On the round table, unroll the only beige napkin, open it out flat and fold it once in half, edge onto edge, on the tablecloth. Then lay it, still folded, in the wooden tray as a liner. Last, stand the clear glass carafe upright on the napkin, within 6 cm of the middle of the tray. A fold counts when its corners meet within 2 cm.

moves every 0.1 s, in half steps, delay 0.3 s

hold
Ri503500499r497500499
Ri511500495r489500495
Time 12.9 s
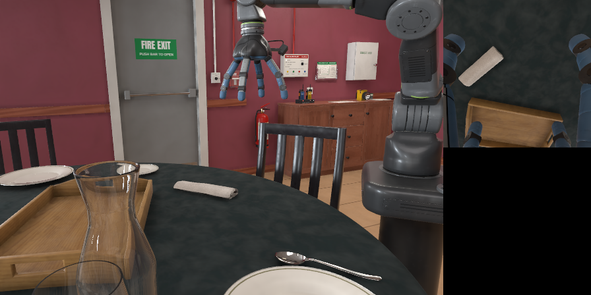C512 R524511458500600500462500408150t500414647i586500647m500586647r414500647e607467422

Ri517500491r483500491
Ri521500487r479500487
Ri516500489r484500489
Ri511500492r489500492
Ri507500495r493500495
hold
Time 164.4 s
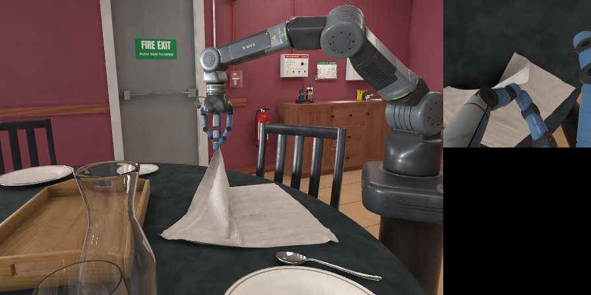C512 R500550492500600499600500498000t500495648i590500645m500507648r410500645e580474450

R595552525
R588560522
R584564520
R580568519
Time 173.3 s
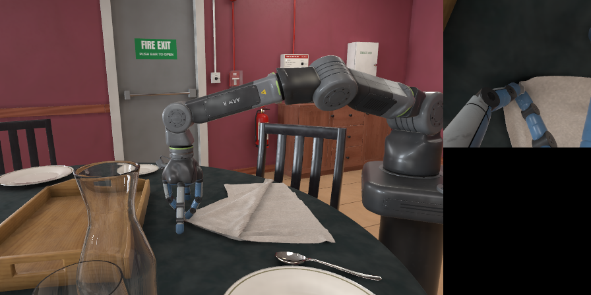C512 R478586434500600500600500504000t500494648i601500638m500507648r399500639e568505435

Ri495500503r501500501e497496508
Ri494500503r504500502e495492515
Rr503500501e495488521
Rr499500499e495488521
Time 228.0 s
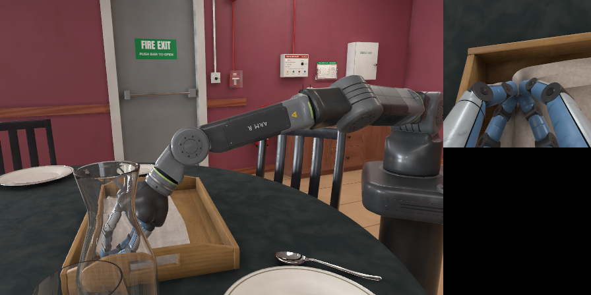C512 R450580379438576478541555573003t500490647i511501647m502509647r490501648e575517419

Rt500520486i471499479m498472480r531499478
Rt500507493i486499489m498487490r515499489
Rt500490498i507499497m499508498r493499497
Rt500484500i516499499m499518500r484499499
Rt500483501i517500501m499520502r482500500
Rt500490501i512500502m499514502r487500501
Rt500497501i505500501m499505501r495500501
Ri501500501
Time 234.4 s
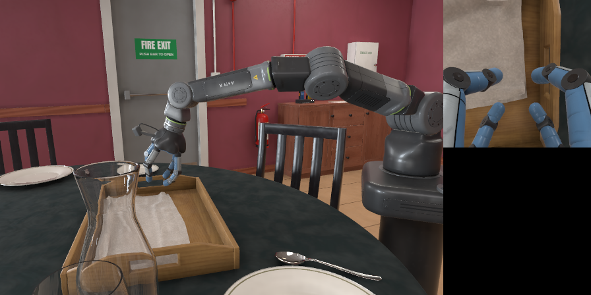C512 R456570466464593506548513587053t500465647i534500647m500534646r466500647e567499443

R493528495534506501500t500513500i487500500m500488500r512500500
R491528492535506499500t500512500i487500500m500488500r512500500
R491528492535506499500t500506500i493500500m500492500r508500500
R491524492530506501500t500504499i494500499m500494499r506500499
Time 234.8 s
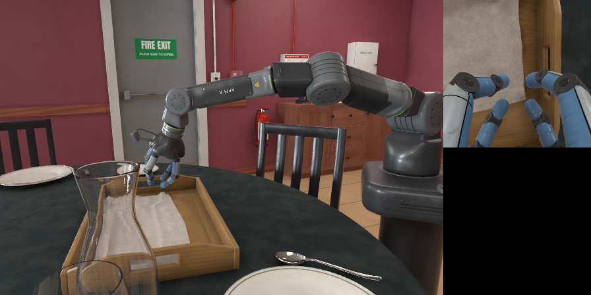C512 R455573465464591518550503587031t500477647i524500647m500524647r476500647e567503439

R493520493524504502500t500503498i495500497r504500498
R497512495514502500500t500507497i491500495m500493496r508500496
Rt500501499i498500499m500498499r502500499
Rt500503498i494500497m500494497r506500497
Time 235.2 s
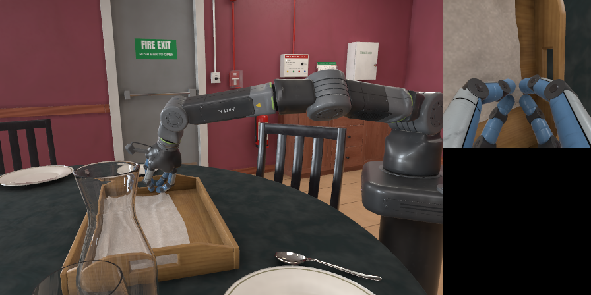C512 R453577465465586537553486584013t500486647i514500647m500515647r485500647e566513435

Rt500507496i489500494m500489494r511500494
Rt500510495i485500492m500486492r514500492
Ri486500492m500486492
R500508502i487500493m501488494
R501518506t500507496i489500493m501489494r510500494
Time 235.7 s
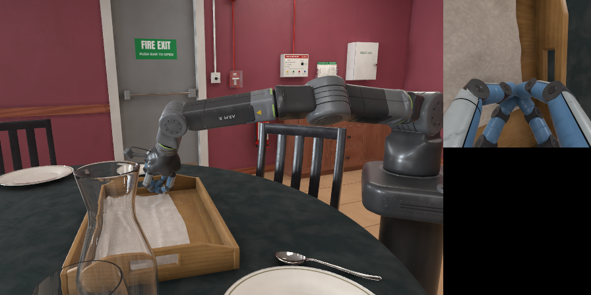C512 R453578464465584541553483583002t500491644i508500644m499509644r491500643e566516434

R506526513t500496502i506500503m501504503r496500503
R509522518
R513514518
R513508520t500499501i502500501
R515504519r499500501
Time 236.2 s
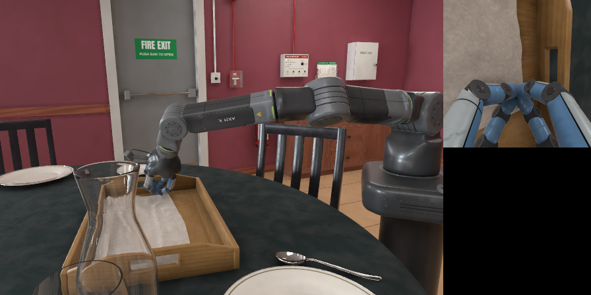C512 R453580465465584541553483583003t500491645i508500644m500510644r491500644e566517434

R515502519
R515500519
R515500521
R513502520
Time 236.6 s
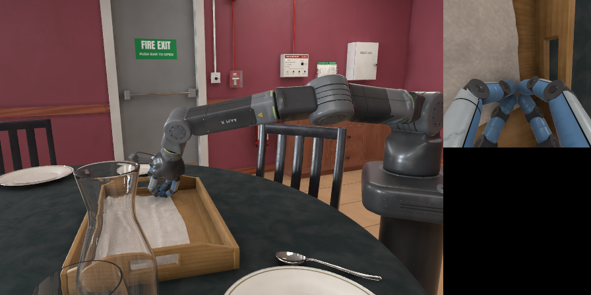C512 R456582469465584540553483583009t500487647i513500646m500512646r488500646e567515432

R513502518
R510494514
R507476505
R503460496498500502500
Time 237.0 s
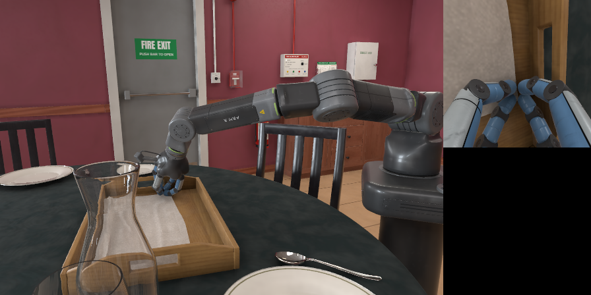C512 R458582472465584540553483583009t500487647i513500646m500512646r488500647e569513430

R500450488490498500500
R497454483482496501500
R495460479472494500500
R494468475464494498500
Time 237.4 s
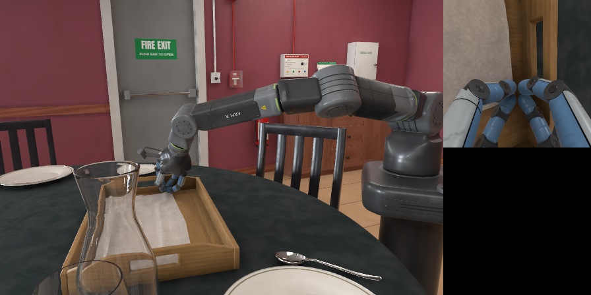C512 R459579473464584540553483583009t500487647i513500646m500512646r488500647e570510429

R494470473460494500500
R494472473462494500500
R496474477467494501500
R495482483478494500500
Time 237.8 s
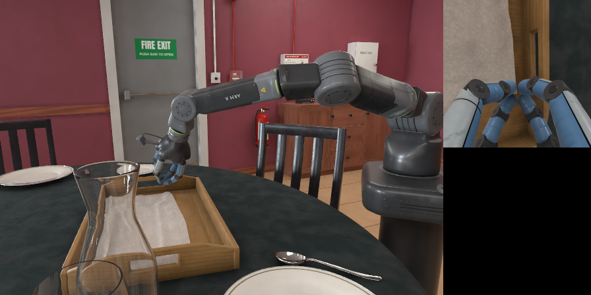C512 R459572469464589527551495586009t500487647i513500646m500512646r488500647e570502433

R497490491
R499496496
R500500498498500500500
R500500500
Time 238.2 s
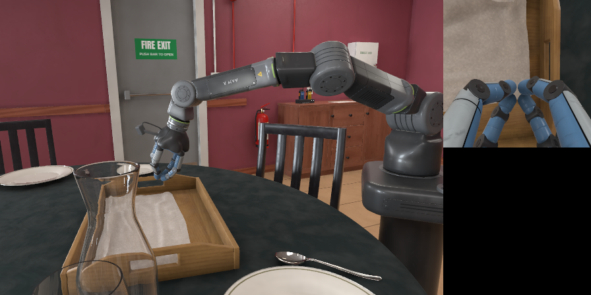C512 R458568465463593507548512587009t500487647i513500646m500512646r488500647e569497440

hold
Rt500497500i503500500m500503500r497500500
Rt500492500i508500500m500508500r491500500
Rt500487500i513500500m500513500r486500500
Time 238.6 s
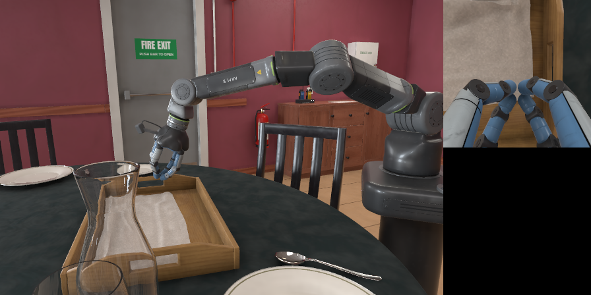C512 R458568464463593505548514587009t500487647i513500646m500512646r488500647e569496441

Rt500484500i517500500m500517500r483500500
Rt500484500i517500500m500517500r483500500
hold
hold
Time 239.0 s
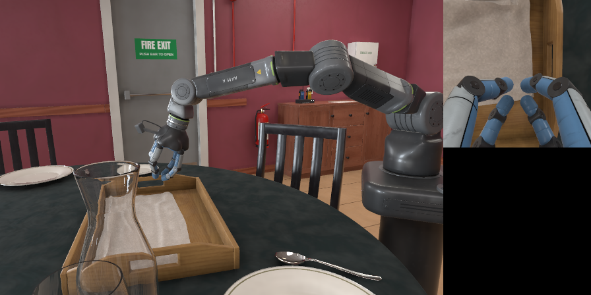C512 R458568464463593505548514587023t500480647i519500646m500519646r481500646e569496441

hold
hold
hold
R515492484497500504500
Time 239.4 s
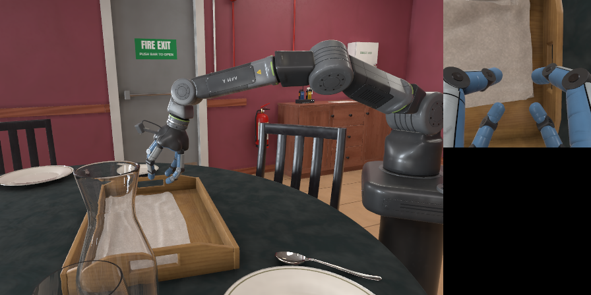C512 R458568464463593505548514587055t500464647i535500646m500535646r465500646e569496441

R531484469495498505500
R553474446491498509500
R569470436490498511500
R579472426488498512500
R581478424488498510500
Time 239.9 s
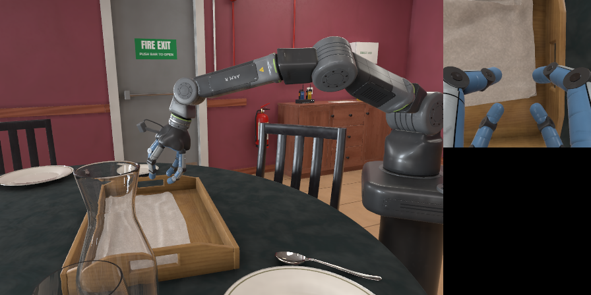C512 R460567462462592504547516587056t500464647i536500646m500536646r464500647e571493439

R581488424489498508500
R581492424489498508500
R583496426489496508500
R580496428487496508500
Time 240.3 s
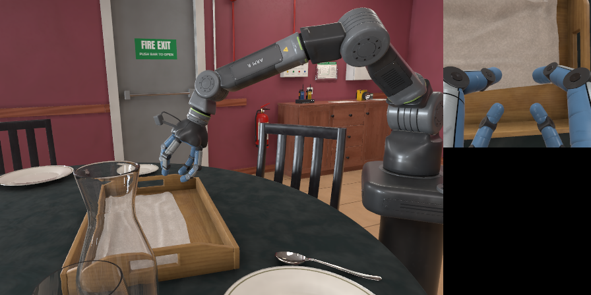C512 R472562450455589497544525586056t500464647i536500646m500536646r464500647e585478431

R569498436489498506500e563458498
R555498450491498505500e549470498
R533498469e529484499
hold
